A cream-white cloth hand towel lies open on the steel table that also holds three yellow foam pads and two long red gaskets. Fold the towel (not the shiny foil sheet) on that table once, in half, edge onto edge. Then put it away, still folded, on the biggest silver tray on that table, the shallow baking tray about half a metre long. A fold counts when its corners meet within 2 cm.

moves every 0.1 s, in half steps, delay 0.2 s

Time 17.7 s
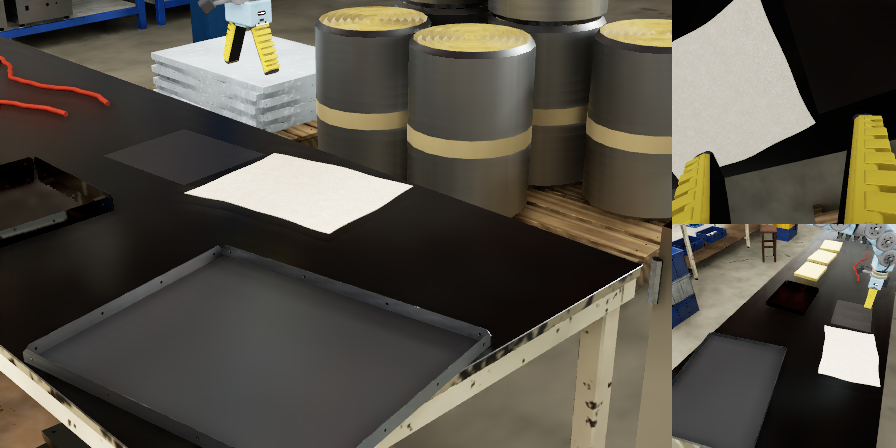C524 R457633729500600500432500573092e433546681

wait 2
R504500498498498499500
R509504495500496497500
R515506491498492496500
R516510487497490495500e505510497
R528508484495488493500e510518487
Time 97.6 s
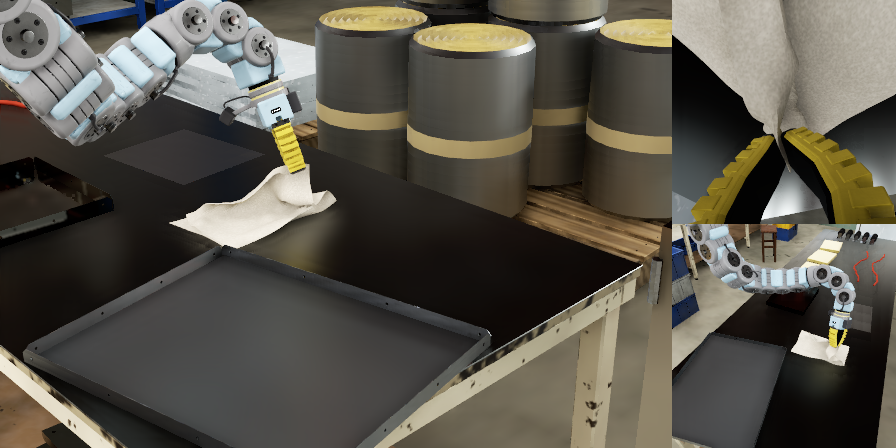C524 R479665676534591476486530594000e415613655

hold
hold
R502502517492490497500
R504506537482478494500
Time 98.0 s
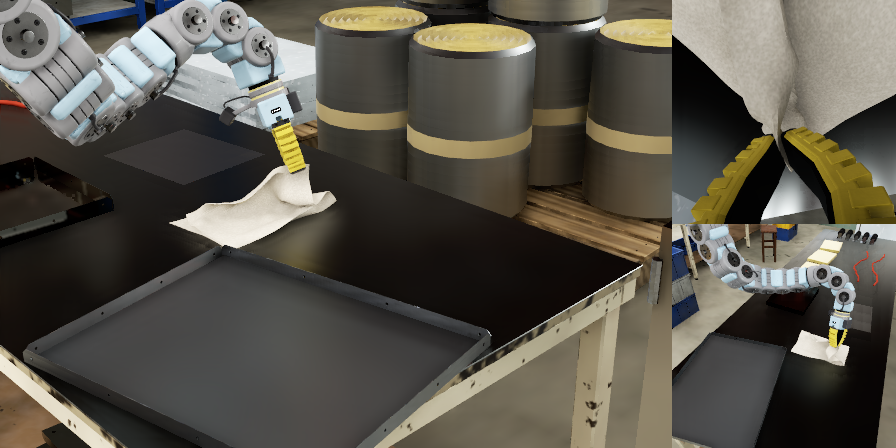C524 R479665676534591476486530594000e415613655

R504508544481474492500e514492518
R501514541482474494500
R497520543482474494500
R493522548483476492500
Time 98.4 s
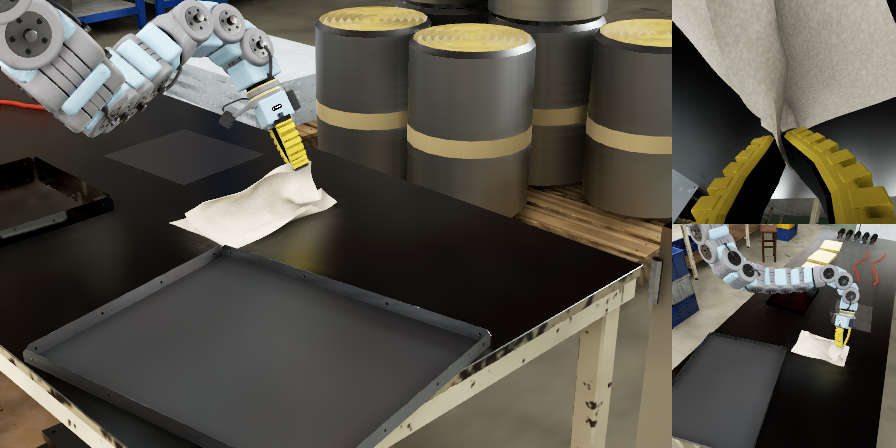C524 R480666683542586470474543587000e417612657

R492528545485476493500
R491534541488478493500
R490532538491482493500
R489528530494488495500
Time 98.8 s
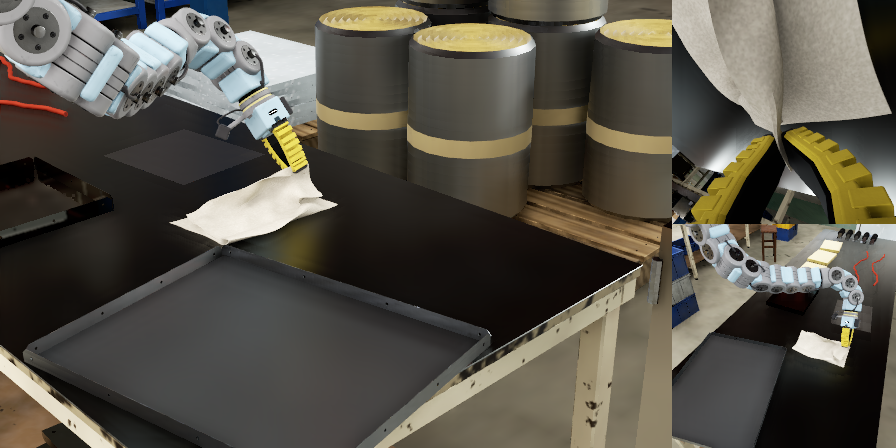C524 R479672693553579468463556574000e420611662

R492518517497494500500
hold
R499500502502498501500
hold
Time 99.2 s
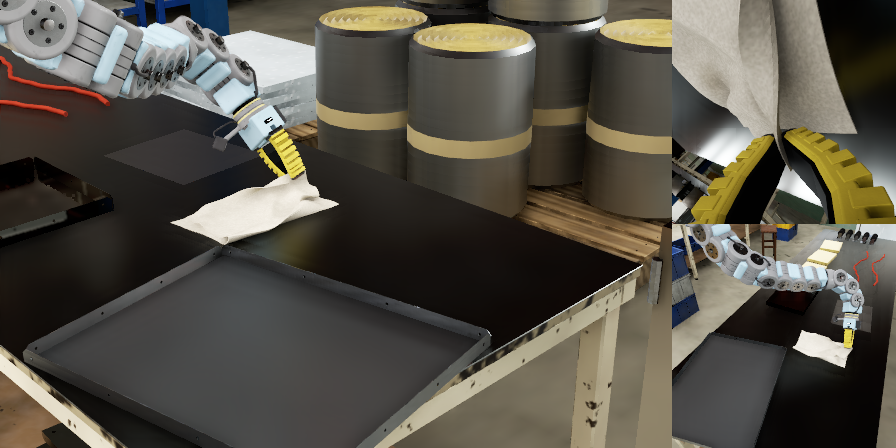C524 R478677698557575468459560569000e422611667

hold
hold
hold
hold
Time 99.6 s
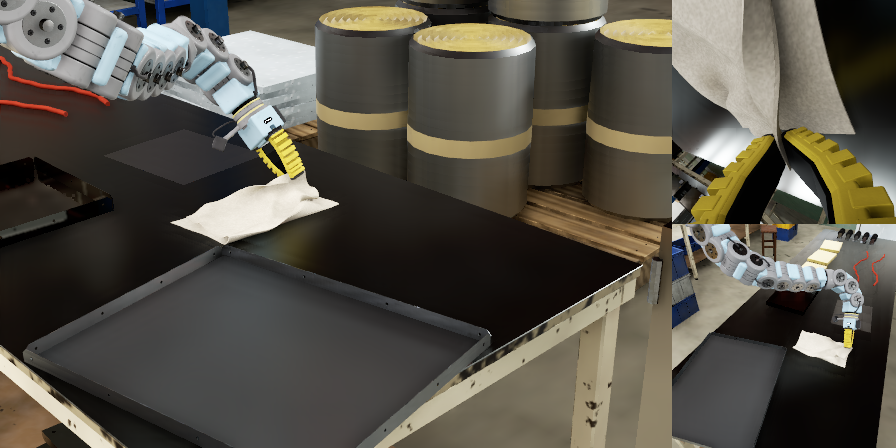C524 R477676698557576469458560569000e421611667

hold
hold
hold
hold
hold
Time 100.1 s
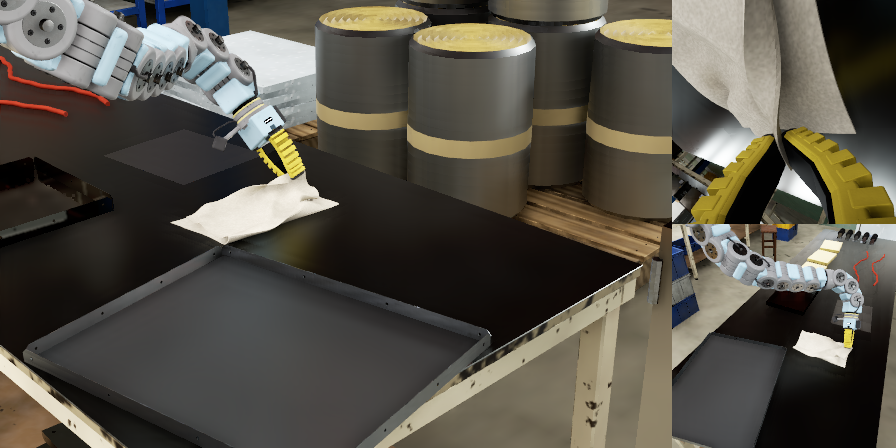C524 R477677698557576468459560569000e422611667

hold
hold
hold
hold
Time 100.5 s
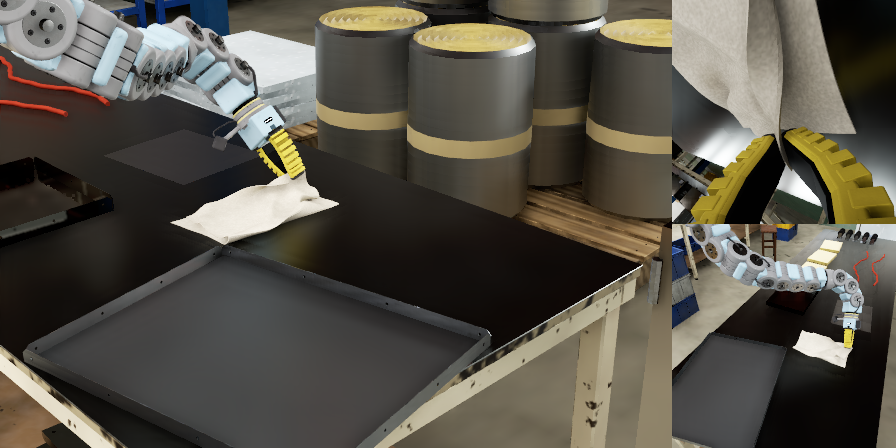C524 R477676698557576468459560569000e422611667

hold
hold
hold
hold
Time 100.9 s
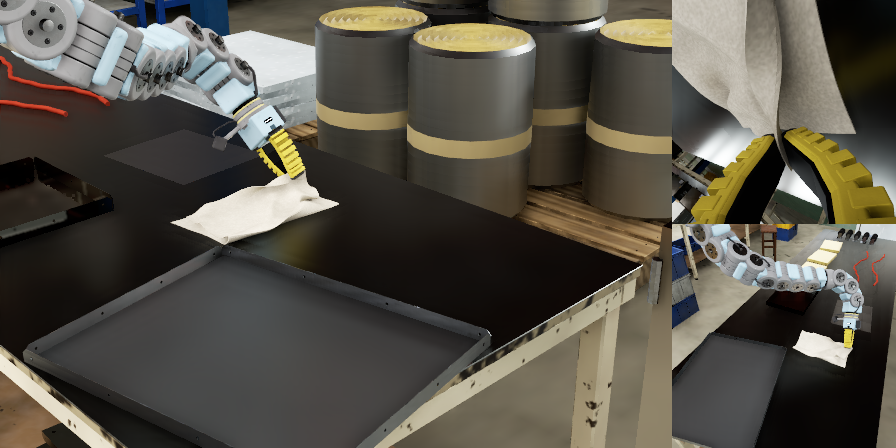C524 R477676698557576468459560569000e422611667

hold
hold
hold
hold
hold
